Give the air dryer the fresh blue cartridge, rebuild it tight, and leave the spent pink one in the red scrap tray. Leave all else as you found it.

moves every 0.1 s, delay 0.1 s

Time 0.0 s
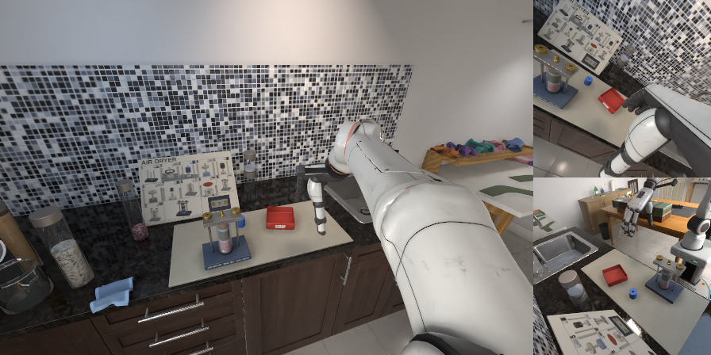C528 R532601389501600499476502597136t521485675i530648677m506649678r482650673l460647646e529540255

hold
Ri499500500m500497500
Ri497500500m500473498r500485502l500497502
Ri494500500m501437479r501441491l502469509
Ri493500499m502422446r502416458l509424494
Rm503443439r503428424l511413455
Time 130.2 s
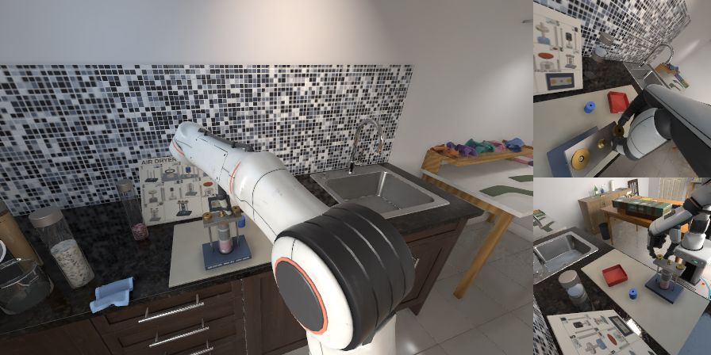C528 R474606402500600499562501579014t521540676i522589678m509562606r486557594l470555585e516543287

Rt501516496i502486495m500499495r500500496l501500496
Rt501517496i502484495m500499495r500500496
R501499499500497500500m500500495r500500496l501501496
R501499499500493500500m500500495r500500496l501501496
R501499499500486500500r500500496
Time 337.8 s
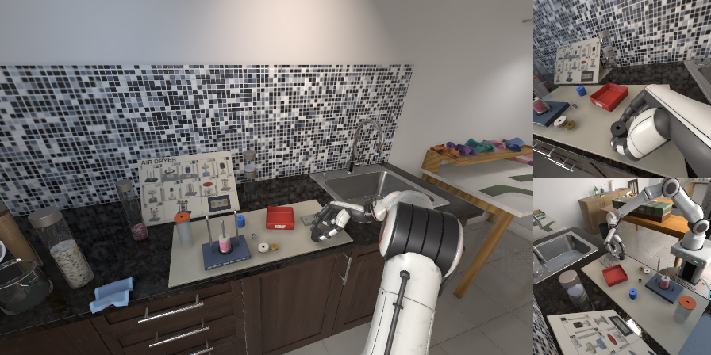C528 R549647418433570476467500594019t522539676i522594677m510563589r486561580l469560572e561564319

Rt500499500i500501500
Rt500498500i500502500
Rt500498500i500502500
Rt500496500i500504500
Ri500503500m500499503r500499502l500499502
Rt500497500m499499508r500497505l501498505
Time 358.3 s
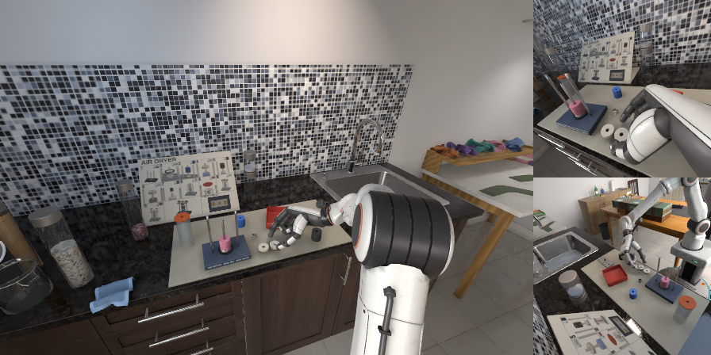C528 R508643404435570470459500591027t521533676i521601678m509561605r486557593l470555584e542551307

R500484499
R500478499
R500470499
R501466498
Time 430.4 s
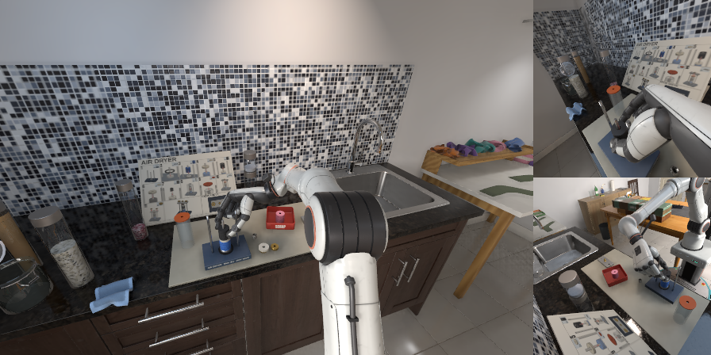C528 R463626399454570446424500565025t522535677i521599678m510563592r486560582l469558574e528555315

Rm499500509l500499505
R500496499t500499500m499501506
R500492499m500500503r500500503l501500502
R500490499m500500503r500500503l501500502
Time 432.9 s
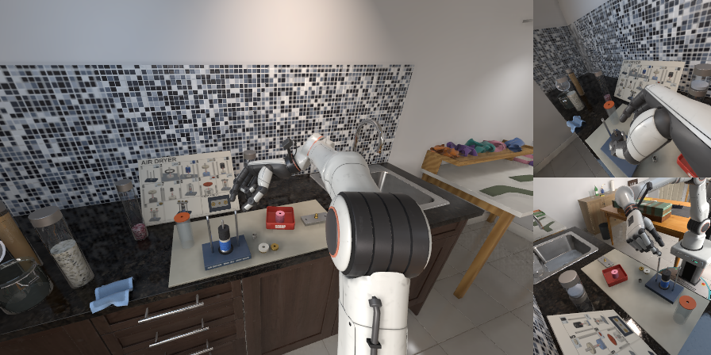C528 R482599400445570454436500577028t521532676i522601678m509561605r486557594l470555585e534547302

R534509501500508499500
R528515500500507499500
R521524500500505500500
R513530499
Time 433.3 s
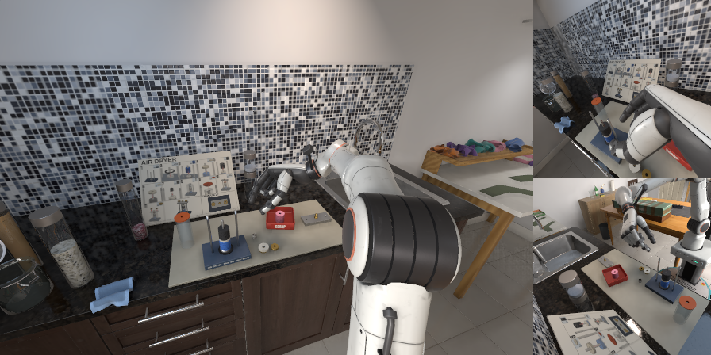C528 R495604401440570461445500584028t521532676i522601678m509561605r486557594l470555585e537546299

R506534499500501499500
R502535500
R501534499
R501534499
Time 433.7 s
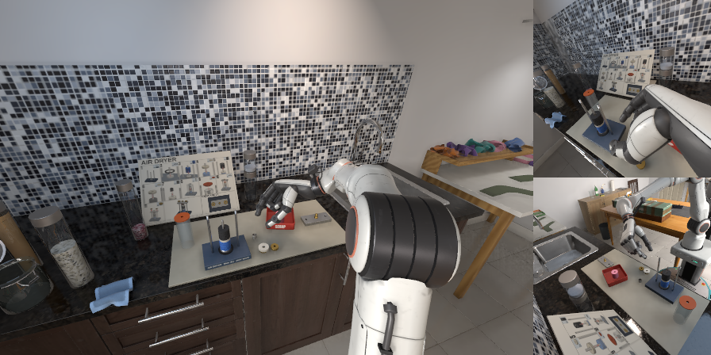C528 R498618402440570462447500585028t521532676i522601678m509561605r486557594l470555585e538547302

R500534499500500500500
R500533498
R500531498
R501526499
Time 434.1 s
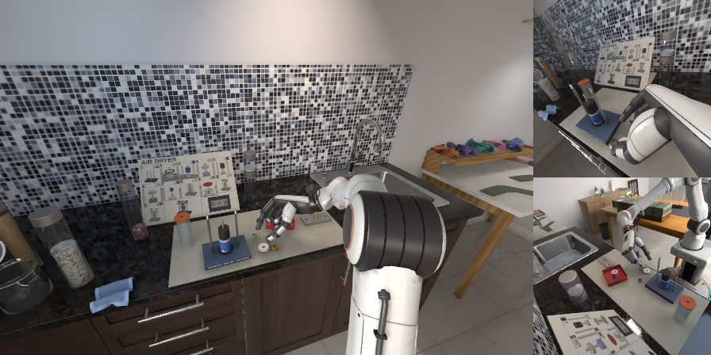C528 R498633401440570461446501584028t521532676i522601678m509561605r486557594l470555585e539550307

R500521499
R500514499
R500509498
R500503499
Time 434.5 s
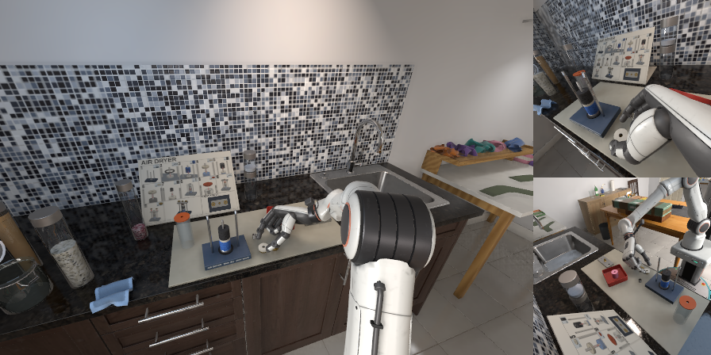C528 R498644401440570461446501584028t521532676i522601678m509561605r486557594l470555585e540553311

hold
R500499499
hold
hold
Rt500501500
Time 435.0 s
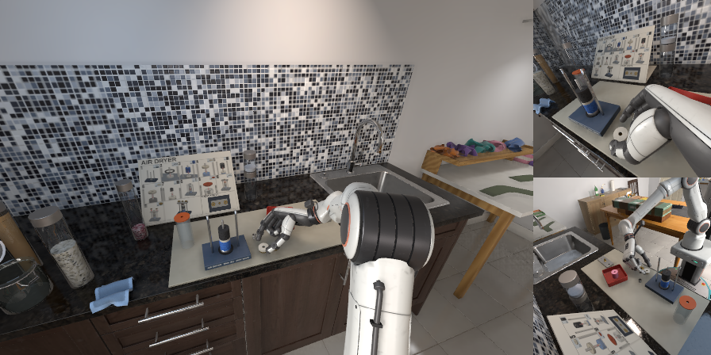C528 R498644401440570462447500585028t521532676i522601678m509561605r486557594l470555585e540552311

R501500499
R501501499
R500502499
R500503499
R500504498
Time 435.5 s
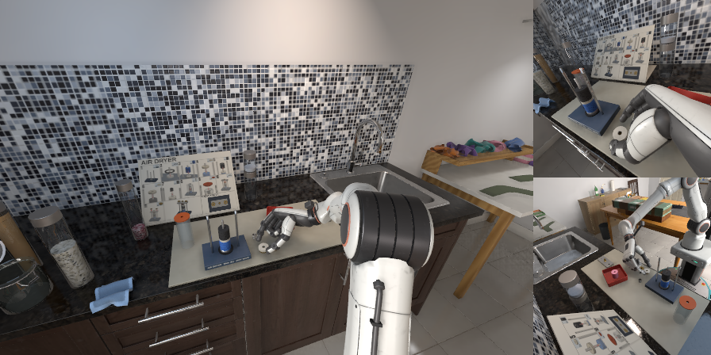C528 R498646401440570462447500585027t521533676i522601678m509561605r486557594l470555585e540553311

R500504498
R500504499
R501504499
R501503499
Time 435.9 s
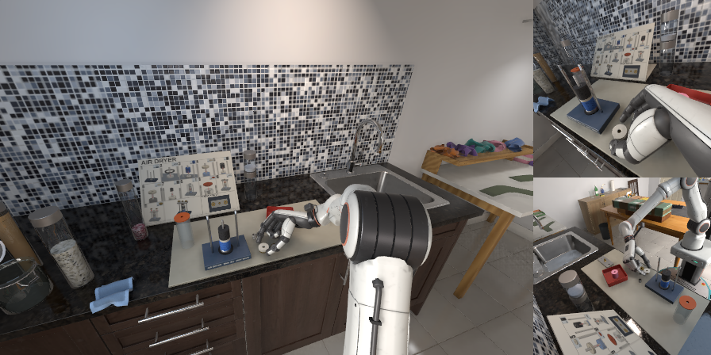C528 R498648401440570462447500585027t521533676i522601678m509561605r486557594l470555585e540553312

R500502499
hold
R500500499
hold
hold
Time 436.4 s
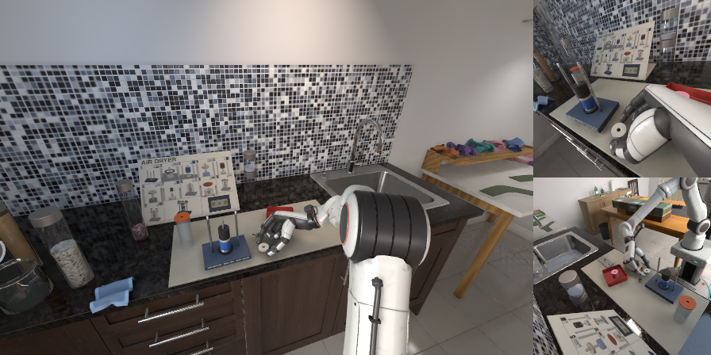C528 R498649401440570462447500585027t521533676i522601678m509561605r486557594l470555585e540554313

Rt500501500i500498500
Rt500504500i500495500
hold
Rt500504500i500494500
Rt500504500i500494500
Ri500494500
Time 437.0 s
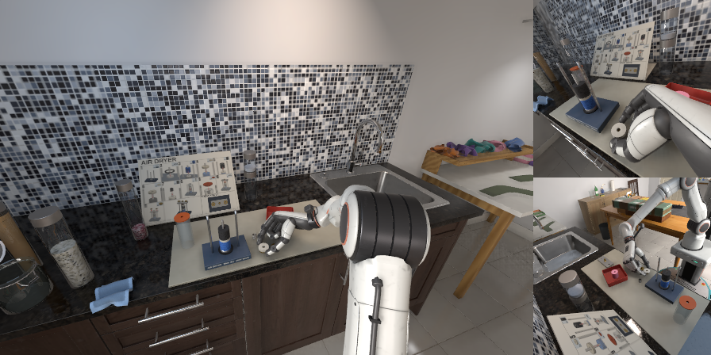C528 R498649401440570462447500585021t522536676i522596678m509561605r486557594l470555585e540554313

Rt500499500i500498499
Rt500503499i500496498m500500499r500500499l501500499
Rt500507498i500492498m500500496r500500496l501501497
Rt501511498i501491498l501501496
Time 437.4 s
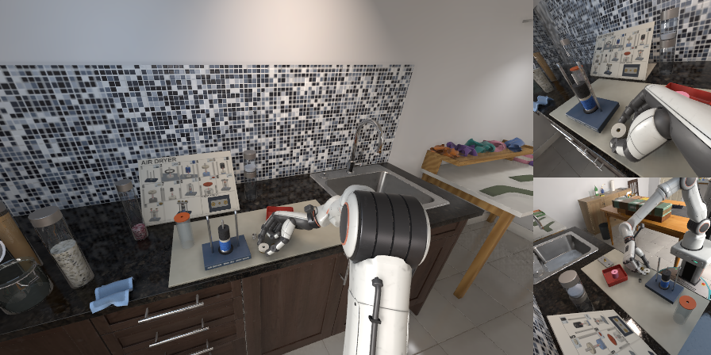C528 R498649401440570462447500585019t522537677i522593678m509562605r486557593l470555584e540554313

Rm500500495r500500496l501501496
Ri501491498m500500495r500500496l501501496
R500497499t500510498r500500496
R500494499m500500496r500501496l500501497
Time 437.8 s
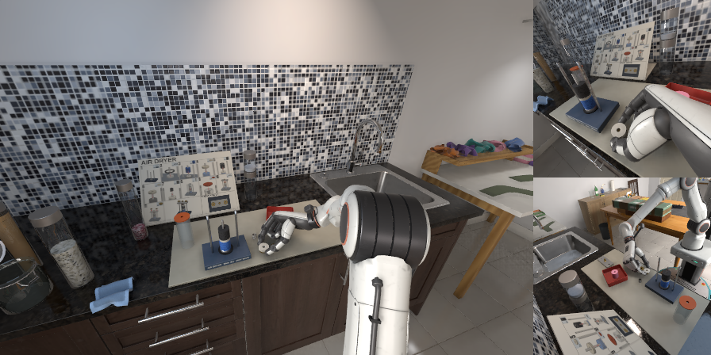C528 R498649401440570462447500585017t522538676i522592678m509562600r486557589l471557580e540554313

R500487499m500500496r500501496l500500497
R500481498
R500474498m500500496r500501496l500501497
R501469499m500500496l500501497
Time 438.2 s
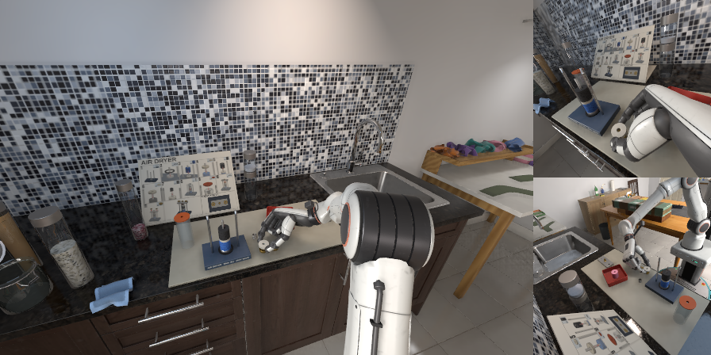C528 R498642401440570462447500585017t522538676i522592678m509562594r486558584l470557576e540551309

R501466500
R500465500m500501497r499502498l500501498
R499465499
R500465499
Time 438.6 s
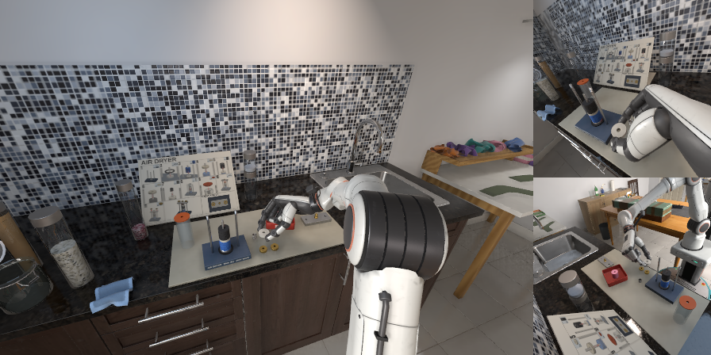C528 R498630401440570462447500585018t522538676i521592678m509562590r486559581l470558573e539549305

R500465499m500501499r500502499
R500465500
R498466499
R495466499500499500500
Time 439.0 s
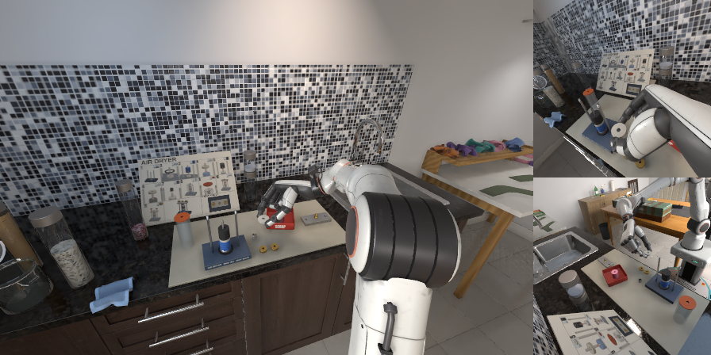C528 R498613402440570462447500585018t522538676i521592678m509564589r486561579l469559572e537547300

R489470498500497500500
R482473498500495501500
R474482498500493501500
R469490499500492500500
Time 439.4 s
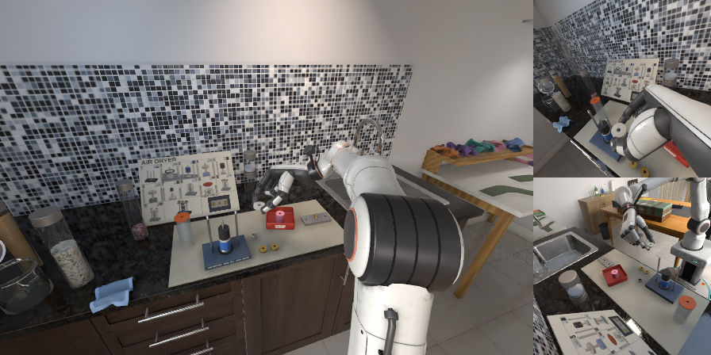C528 R492600401442570459442500582018t522538676i521592678m509564589r486561579l469559572e535547300

R466495498500492500500
R466498497500492501500
R466499497500492501500
R466500498500492501500
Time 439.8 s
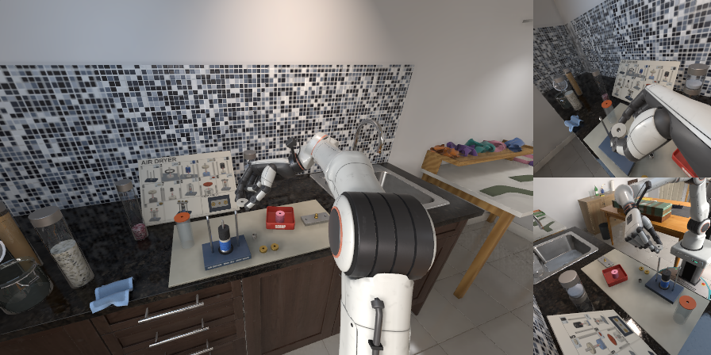C528 R477599400448570452432501574018t522538676i521592678m509564589r486561579l469559572e532549306

R468503497500493501500
R472509497500494501500
R482517498500496501500
R493523500
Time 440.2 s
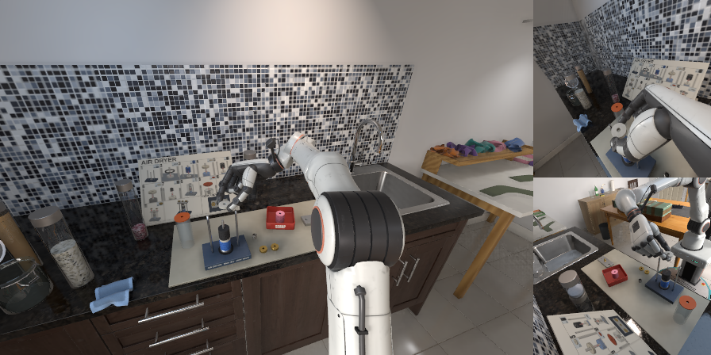C528 R465601399453570446425501566018t522538676i521592678m509564589r486561579l469559572e529551310

R501523500
R502518499
R501513499
R500508499
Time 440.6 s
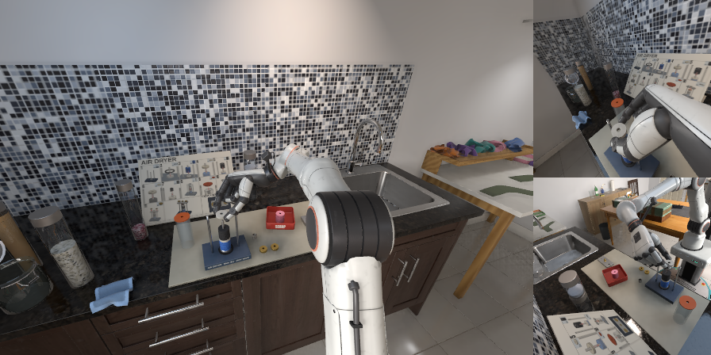C528 R463611399453570445424500565018t522538676i521592678m509564589r486561579l469559572e528553312

R501503499
R501500499
hold
hold
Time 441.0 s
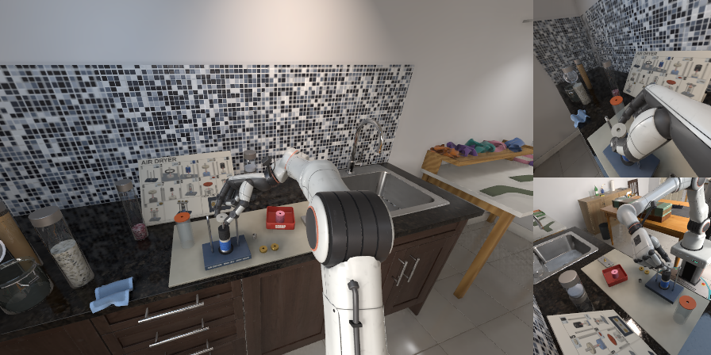C528 R463613399453570446424500565018t522538676i521592678m509564589r486561579l469559572e528553312

hold
R502500499
R502501499
R501502499
hold
R501501499
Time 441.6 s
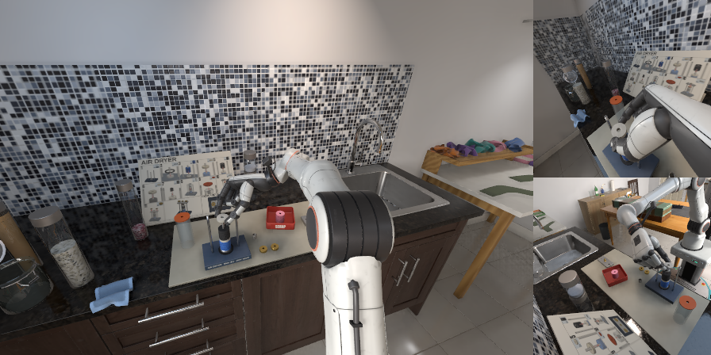C528 R463614399453570446424500565018t522538676i521592678m509564589r486561579l469559572e528553312

R501502499
R501502499
R501502499
hold
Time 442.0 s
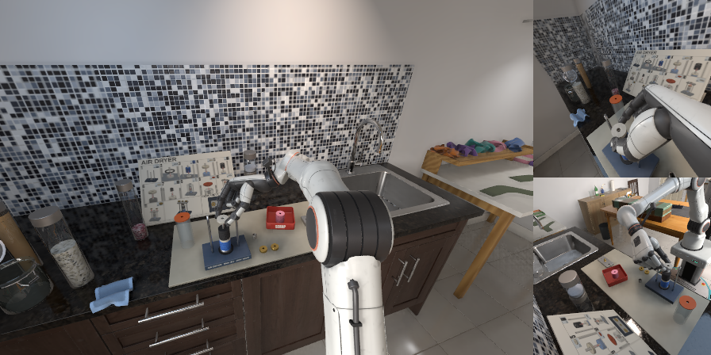C528 R463614399453570446424500565018t522538676i521592678m509564589r486561579l469559572e528553313

R500501499
R500502499
hold
R501502499
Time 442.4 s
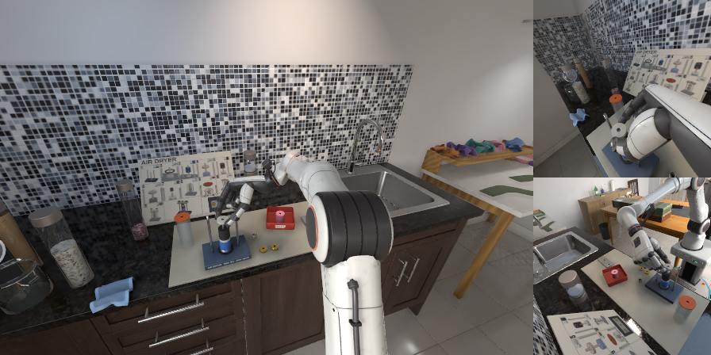C528 R463616399453570446424500565018t522538676i521592678m509564589r486561579l469559572e528553313

R501503499
R501503499
R501502499
R501501499
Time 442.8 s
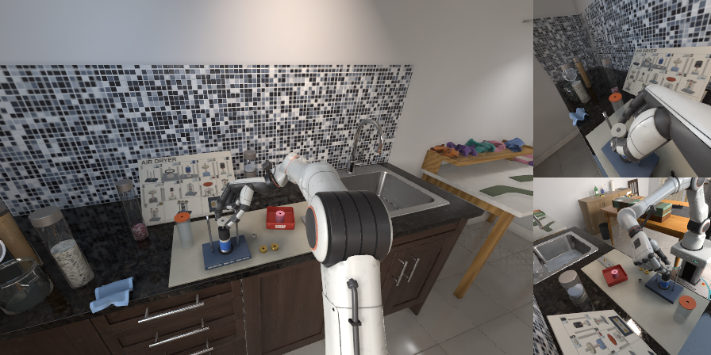C528 R463617399453570446424500565018t522538676i521592678m509564589r486561579l469559572e528553313

hold
hold
hold
R500501499t499510498
R500503499
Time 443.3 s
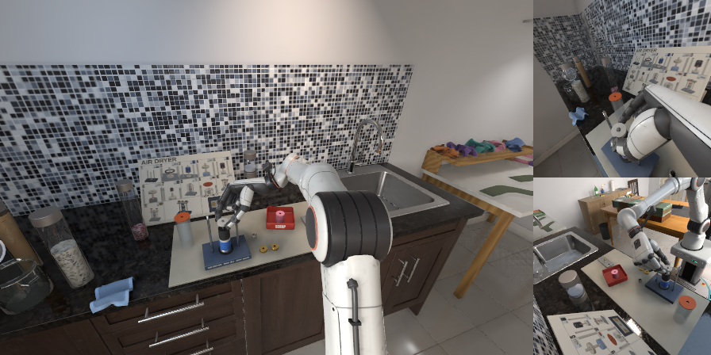C528 R463617399453570446424500565018t522538676i521592678m509564589r486561579l469559572e528553313

R500504499
R501503499
R501503499
R501503499
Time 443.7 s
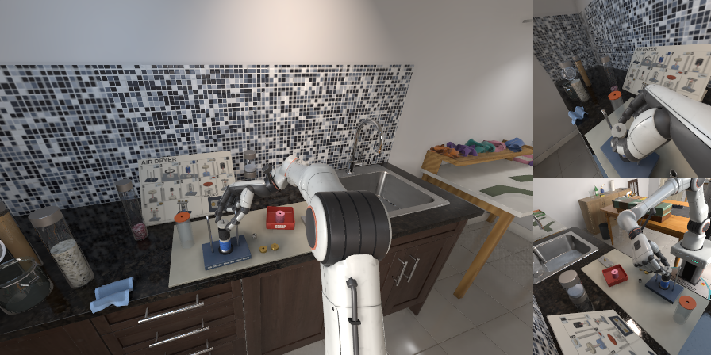C528 R463620399453570446424500565018t521538676i521592678m509564589r486561579l469559572e528554314

R501503499
R501503499
R501503500
R501503500
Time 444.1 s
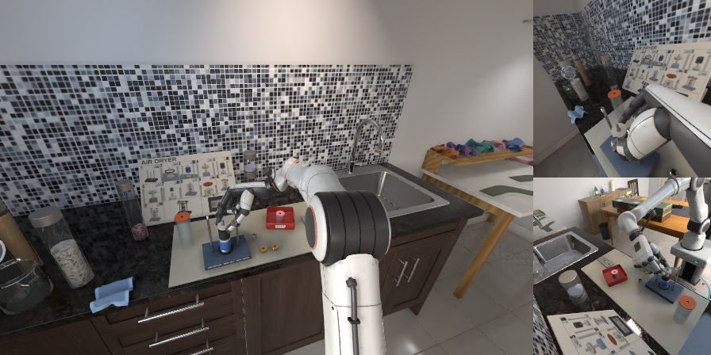C528 R463621399453570446424500565018t521538676i521592678m509564589r486561579l469559572e528554314

R501503499
R501503499
R500503499
R501499499
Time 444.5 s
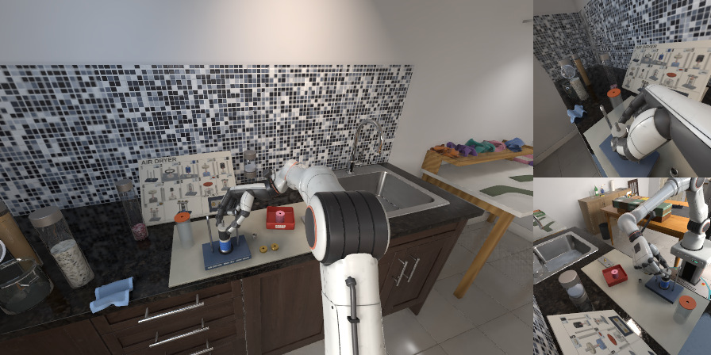C528 R463623399453570446424500565018t521539676i521592678m509564589r486561579l469559572e528554314

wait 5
Rt499508498i501492498
Rt500504499i501496499
Rt500499500i500501500
Rt500499500
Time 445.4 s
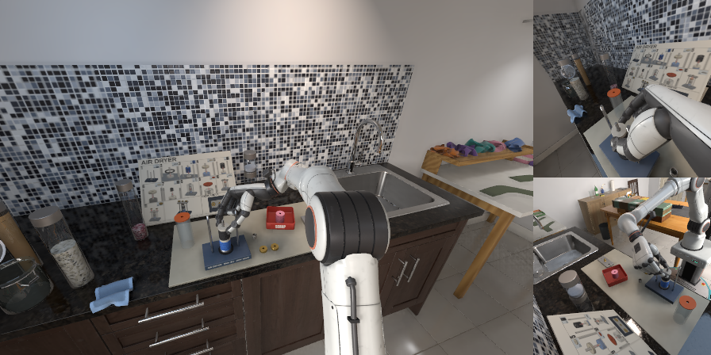C528 R463623399453570446424500565018t521538676i522593678m509564589r486561579l469559572e528554314

Rt500498500i500502500
Rt500498500i500502500
Rt500496500i500504500
R500499499t500496500i500505500m500499507r500497504l500498505
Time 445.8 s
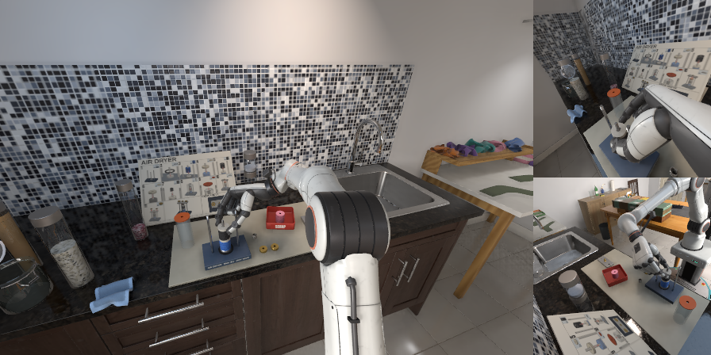C528 R464623399453570446424500565023t521536676i521596678m509564589r486561579l469559572e528554314

Rm500499508r500496506l500498504
Rm500501510r500499507l501497508
Ri500501500m500500509r500499504l501499505
R501496499m499499507r500500503
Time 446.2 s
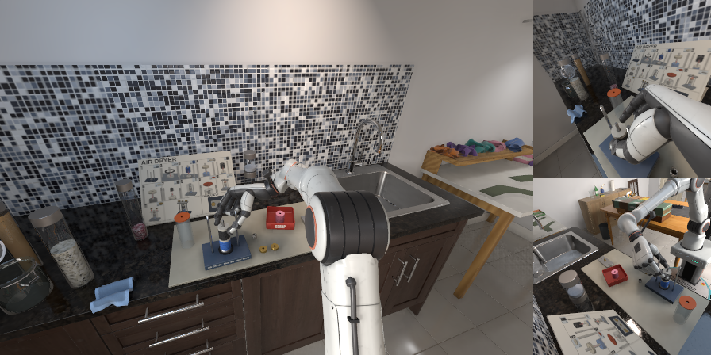C528 R463623399453570446424500565028t521533676i522600678m509563599r486559587l469556579e528554314

R500493499m499498505r500500503l500500502
R500491499m500500503r500500503l500500502
R500491499m500500502r500500503l500500502
R501494499r500500503l501500503
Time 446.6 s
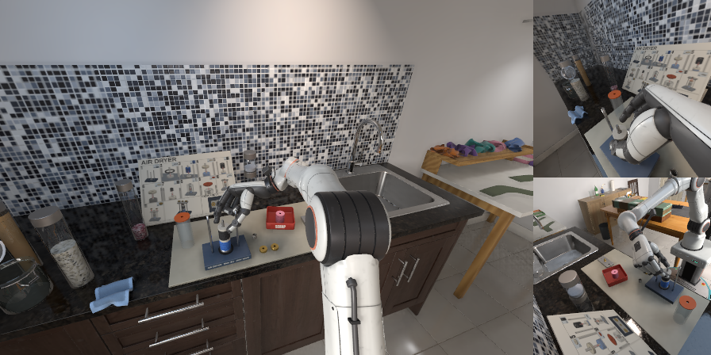C528 R463619399453570446424500565027t521533676i522601678m509562605r486558590l469556582e528554313

R501497499r500500503
hold
Rr500499502
Rt500501500i500499500
R500497499t500505500i500495500
R500494499
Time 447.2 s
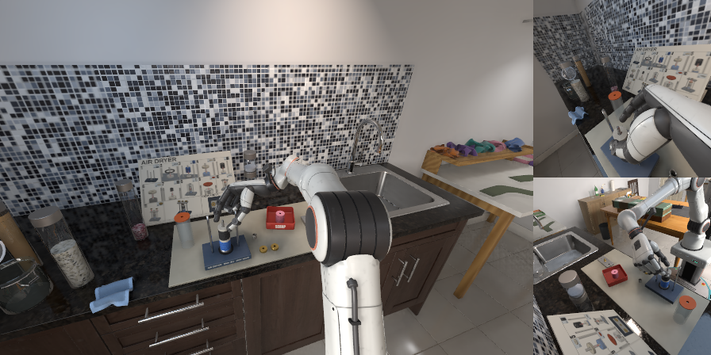C528 R463619399453570446424500565027t521533676i522601678m509561605r486557594l470556584e528554313

R501487499t500504500i499495500
R501481499t500499500i499498500
R501472499t500504499i500495499m500500499r500500498l500500499
R501465499t500502500i500497500m500500501r499500500l500499500
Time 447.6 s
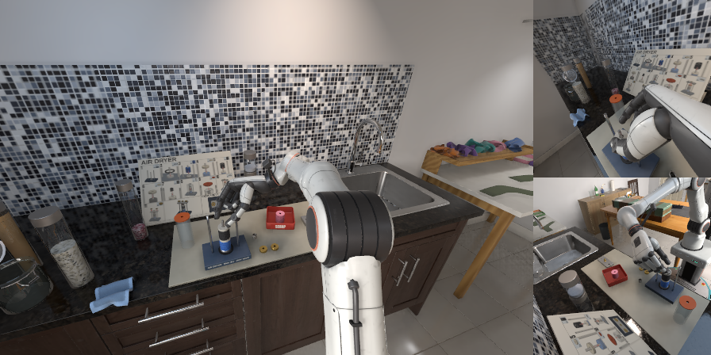C528 R463614399453570446424500565020t521537676i521596678m509561605r486557594l470556584e528553312

R503463501501501498500t500502500i500496499m500501500
R506467503502502496500t500498501i499500500m500501501r500500501
R510478506505504494500t500500501
R514492509507506492500i500501500m500500501
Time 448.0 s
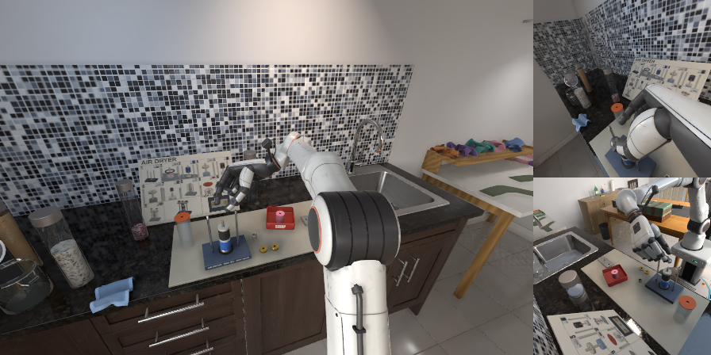C528 R465598400455573449426502567018t521538677i521593678m509562605r486557594l470555584e528551308

R517500510508507490500t500501500
R518502511508507489500
R518501511509507489500
R517501512509507489500
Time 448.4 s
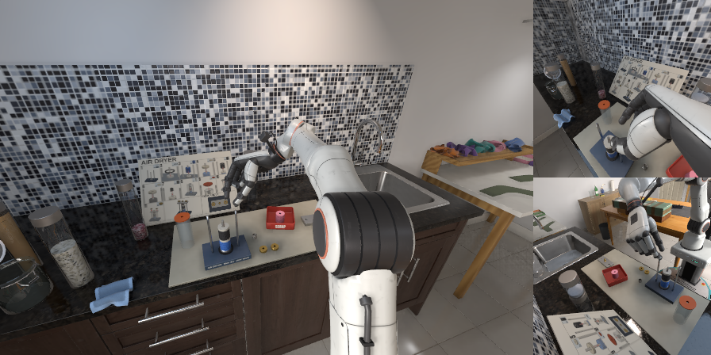C528 R473599406462585462434504575017t521539677i522594678m509562606r486557594l470555584e529548303

R517501512509508489500
R516502511509508489500
R516501511509507489500
R516501511509507488500
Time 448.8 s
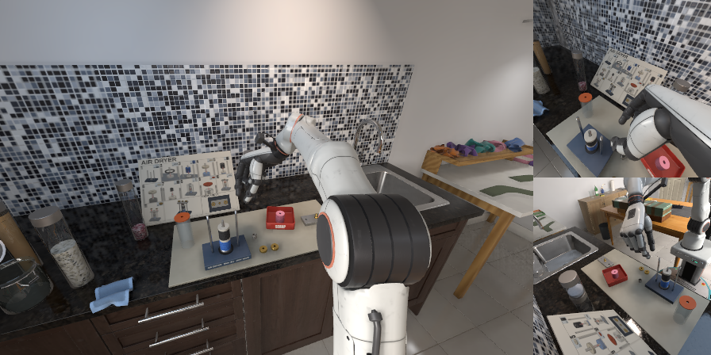C528 R480600412472593475443504582017t521539677i522594678m509562606r486557594l470555584e529546299

R514508509509507488500
R510516507509507488500
R505526504507506489500
R500533500506504491500
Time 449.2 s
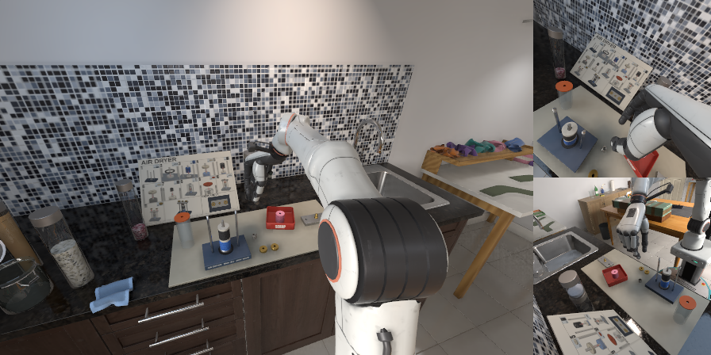C528 R487606418488599491454503589017t521539677i522594678m509562606r486557594l470555584e527544292

R497537498505503492500
R497537497504503492500
R497538497503502494500
R498538497502501496500
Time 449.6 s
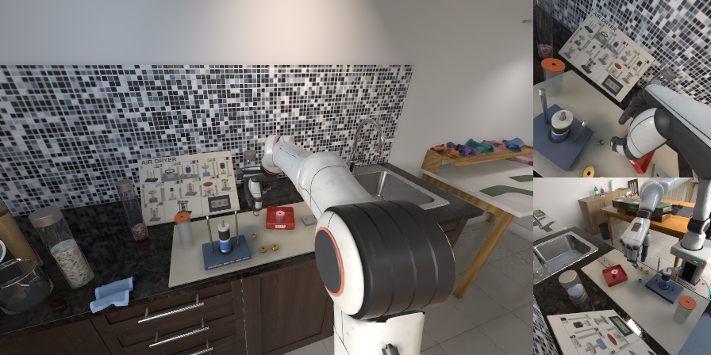C528 R487620418498600497458503591018t521539677i522594678m509562606r486557594l470555584e526543290

R500537498502501498500
R500533498
R501527498
R501522498
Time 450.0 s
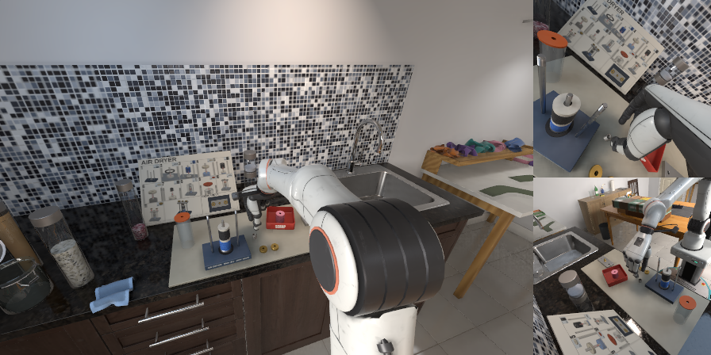C528 R486637418502600499460502592018t521539677i522594678m509562606r486557594l470555584e525544293

R501515499
R500509499
R501503499
hold
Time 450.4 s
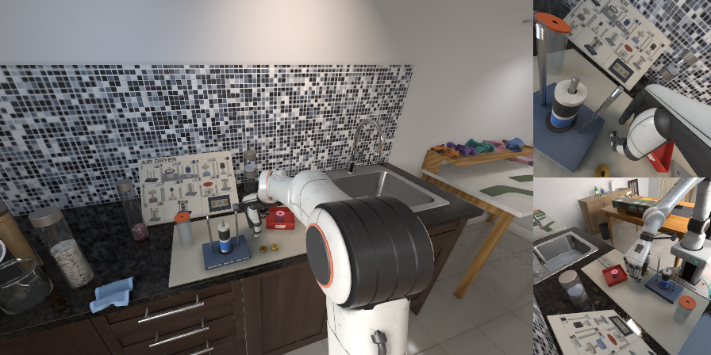C528 R486643418502600499460502592018t521539677i522594678m509562606r486557594l470555584e525544294

hold
R500500499t500502500
R500502499t500504500i500496500
R501506498
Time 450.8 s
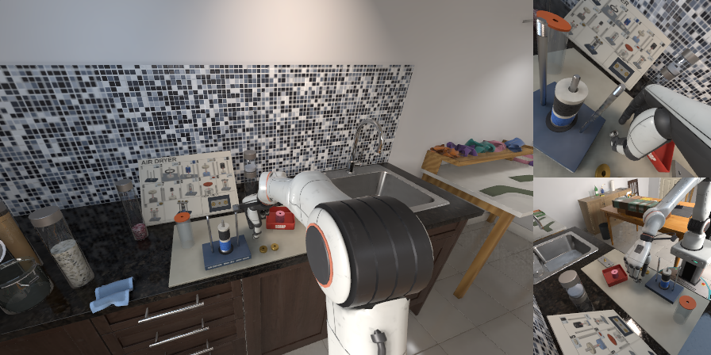C528 R486644418502600499460502592016t522541677i522593678m509562606r486557594l470555584e525544294

R502509498t500502499i500499500
R502509498t500506499i500496499m500500498r500500498l500501498
R501508498t500501500i499500500m499500500r499500500l500501500
R501505498t500504499i500496499m500500498r500500499l500500499
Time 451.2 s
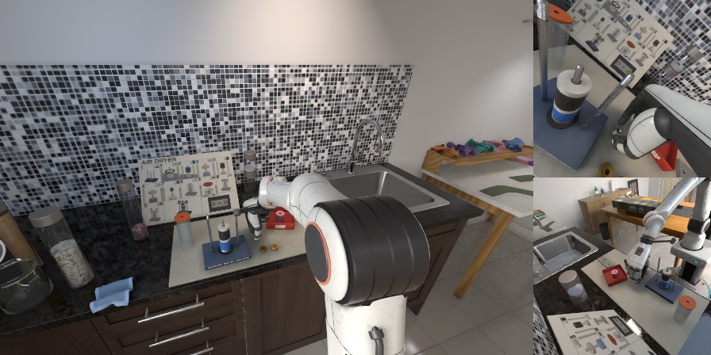C528 R487648417502600499460502592008t522546676i522589677m509562605r486557593l470556583e525545295

R501503499t500506499i500494499m500500495r500500496l501501497
Rt500497500i500500501m500500501r500500501l501500501
hold
R500499499i499504501m500500503r500500503l500500502
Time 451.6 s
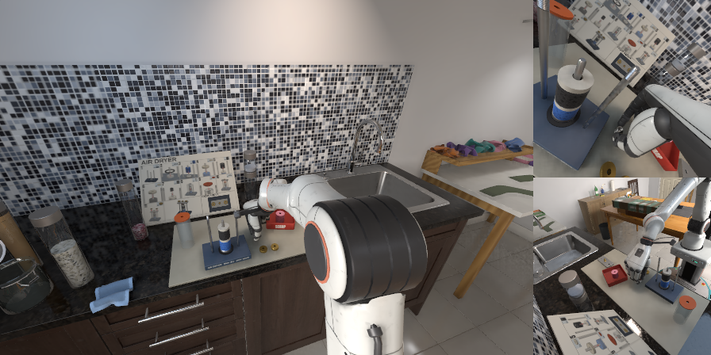C528 R487649417502600499460502592006t522547676i522588678m509562603r486557592l470556583e524545295

Rm500500501l500500501
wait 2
Rt500504500i501495500
hold
Ri501495500
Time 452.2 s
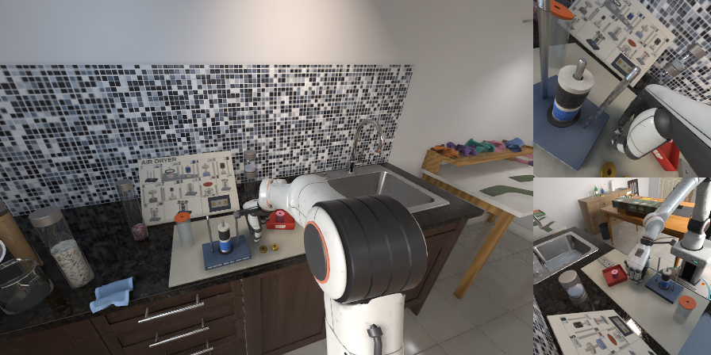C528 R487650417502600499460502592007t522545676i522587678m509562605r486557594l470556585e524545296

Rt499503500i500495500
Rt500503500i500495500
Ri500495500
Rt500501500i500497499
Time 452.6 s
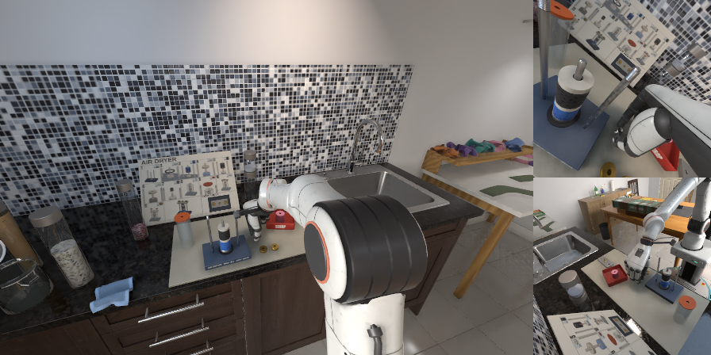C528 R487649417502600499460502592003t521547677i522583679m509562605r486557594l470556585e524545296

R501499499t501505499i501494498m500500498r500500498l500500498
Rt501509497i502491496m500499495r500500496l501500496
Rt501510497r500500496
Rt501511497i501491497m500500495r500500496l501501496
